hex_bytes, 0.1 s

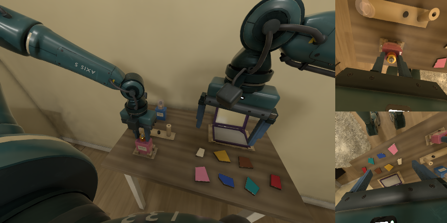R 138 213 205, 0 100 0, -88 0 47, 110. L -96 352 307, 0 100 0, 95 0 -32, 34. Base. Camera 1229, 0 60 80, 100 0 0

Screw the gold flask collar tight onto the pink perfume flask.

8008008008008008000007F680280280A80E559B07800800800
